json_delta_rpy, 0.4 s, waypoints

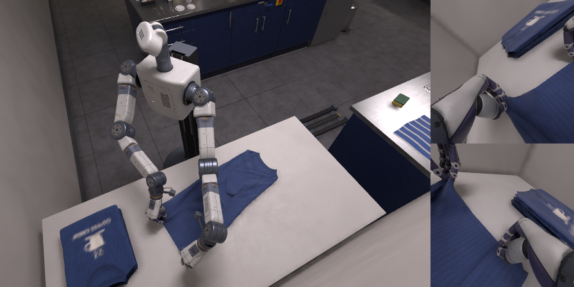R 585 268 26, 0 31 -95, 100 -1 0, 0, tips 15 39 123, 16 55 124, 7 45 65, -10 41 58, -22 41 53. L 673 481 87, 8 -5 -100, -86 49 -9, 0, tips 16 -43 122, 21 -56 125, 5 -55 124, -13 -52 122, -28 -53 109. Base. Camera 790 669 1183, -52 -27 -81, -47 88 0

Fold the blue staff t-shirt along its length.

{"right": {"grip": 0.12, "thumb": {"thumb_x": -0.4, "thumb_y": -12.6, "thumb_z": 1.7}, "index": {"index_x": -1.8, "index_y": 11.9, "index_z": 1.7}, "middle": {"middle_x": 0.1, "middle_y": -0.9, "middle_z": 8.9}, "ring": {"ring_x": 0.0, "ring_y": -0.6, "ring_z": 4.5}, "little": {"little_x": 1.0, "little_y": -2.0, "little_z": 6.0}}, "left": {"position": {"x": 0.1, "y": -0.1, "z": 0.1}, "thumb": {"thumb_x": 0.0, "thumb_y": -8.2, "thumb_z": -3.1}, "index": {"index_x": -1.0, "index_y": 5.9, "index_z": -2.4}, "middle": {"middle_x": -0.3, "middle_y": 1.5, "middle_z": -0.6}, "ring": {"ring_x": 0.0, "ring_y": -0.3, "ring_z": 0.0}, "little": {"little_x": 0.1, "little_y": -0.3, "little_z": 0.0}}}
